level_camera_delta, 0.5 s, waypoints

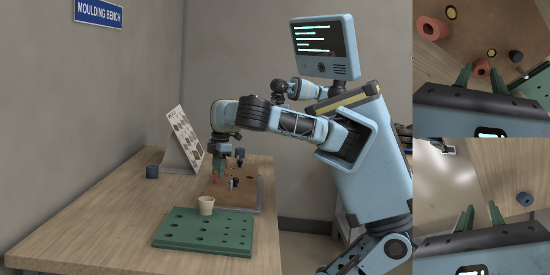R 367 348 2126, 1 100 0, -98 1 20, 33. L 70 438 1559, 0 100 1, 38 1 -92, 42. Base. Camera 519, 1 19 98, 100 -6 0

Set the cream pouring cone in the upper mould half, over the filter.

R500500500 L494452469499506500530
